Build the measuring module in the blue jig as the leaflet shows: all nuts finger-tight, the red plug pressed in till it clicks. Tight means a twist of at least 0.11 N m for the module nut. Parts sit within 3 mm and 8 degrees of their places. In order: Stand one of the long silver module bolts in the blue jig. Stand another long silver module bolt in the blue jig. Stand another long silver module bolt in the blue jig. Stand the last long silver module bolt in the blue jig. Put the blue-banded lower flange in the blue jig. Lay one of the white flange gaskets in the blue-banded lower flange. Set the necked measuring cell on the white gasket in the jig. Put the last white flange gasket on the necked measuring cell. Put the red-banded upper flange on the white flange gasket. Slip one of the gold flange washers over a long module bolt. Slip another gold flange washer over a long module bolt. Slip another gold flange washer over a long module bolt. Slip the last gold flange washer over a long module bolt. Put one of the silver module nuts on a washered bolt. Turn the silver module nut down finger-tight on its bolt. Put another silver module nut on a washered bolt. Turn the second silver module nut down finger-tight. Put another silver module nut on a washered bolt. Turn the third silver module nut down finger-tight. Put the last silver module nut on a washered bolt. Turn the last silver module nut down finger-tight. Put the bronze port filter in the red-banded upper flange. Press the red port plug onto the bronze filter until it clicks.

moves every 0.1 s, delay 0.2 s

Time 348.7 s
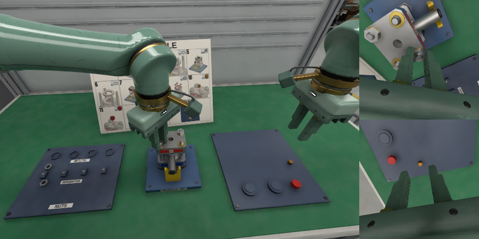C542 R574575322500600500492500600030e624523269 L488582318501600501433501426016e419515298

L500499500500540500500
L500499499500540500500
L499499499500540500500
L499499500500540500500
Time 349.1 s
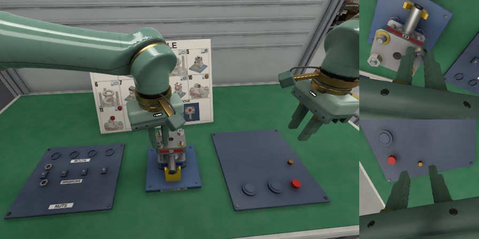C542 R574575322500600500492500600030e624523269 L488582318501600500403501477016e420514298

L499499500500531500500
L500499500500515500500
hold
hold
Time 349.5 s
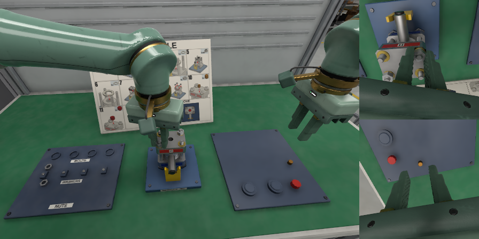C542 R574575322500600500492500600030e624523269 L488582318501600499403501526016e420512297

L499499499500500500515
L499499499500500500510
hold
hold
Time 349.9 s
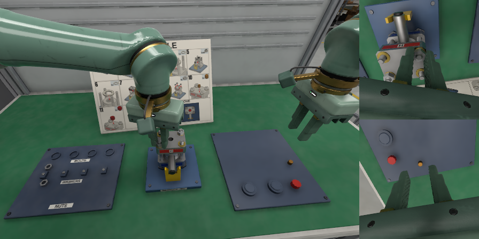C542 R574575322500600500492500600030e624523269 L487582318501600499404501527027e420512297

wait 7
L500500500501500500495
hold
L500499499500500500495
L500499499
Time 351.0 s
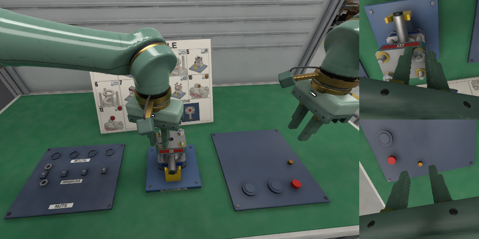C542 R574575322500600500492500600030e624523269 L487582318501600500404501527021e420512297

L500499499500500500495
hold
L500499500500500500495
L500499500500500500504
hold
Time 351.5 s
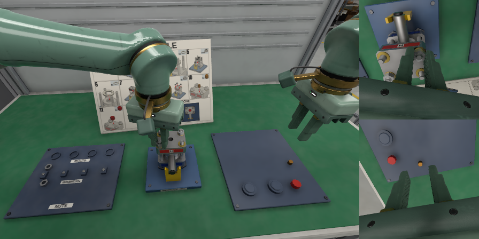C542 R574575322500600500492500600030e624523269 L488582318501600499404501527016e420512297

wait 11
L500500499500500500515
L500500499500500500510
hold
L500499500
hold
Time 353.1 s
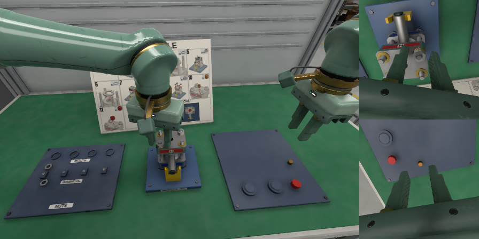C542 R574575322500600500492500600030e624523269 L488582318501600499404501527026e420512297

hold
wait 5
L500500499500493500500
L500500499500481500500
L499499499500472500500
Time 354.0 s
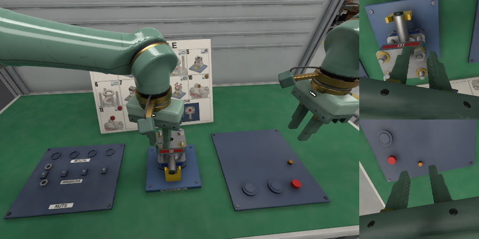C542 R574575322500600500492500600030e624523269 L488582319501600499403501526026e420512297

L499499499500469500500
L500500500500469500500
L501500500500469500500
L500499499500469500500
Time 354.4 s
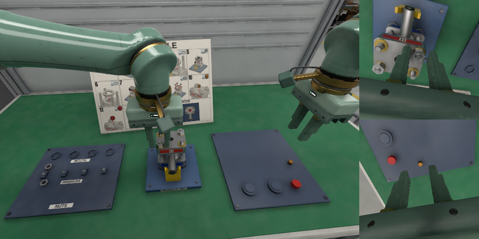C542 R574575322500600500492500600030e624523269 L487582318501600499401501485026e420513297

L500499499500469500500
L500500499500469500500
L500500499500469500500
L499500500500469500500
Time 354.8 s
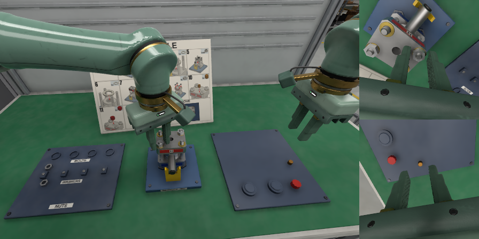C542 R574575322500600500492500600030e624523269 L488582318501600500418501442026e420514298

L499499500500469500500
L500499499500469500500
L500499499500470500500
L500500499500470500500
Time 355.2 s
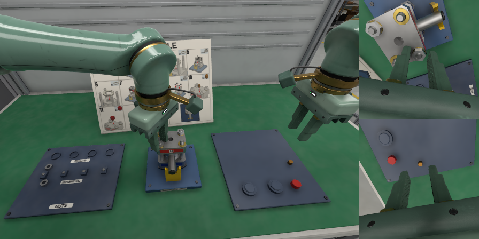C542 R574575322500600500492500600030e624523269 L488582318501600500453500412026e419515298

L500500500500469500500
L500500500500469500500
L500499500500469500500
L500499499500469501500
